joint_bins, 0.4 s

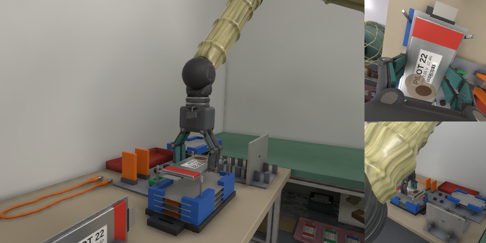R joints 117 10 34 99 -59 -40 -15, 731 -18 941, 0 0 -100, 97 -26 -1, 90. Torso joints 773. Base. Camera 596 612 1130, 27 -96 -13, -96 -27 3

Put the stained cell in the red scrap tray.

133 142 133 121 133 112 111 186 127 128 128 128
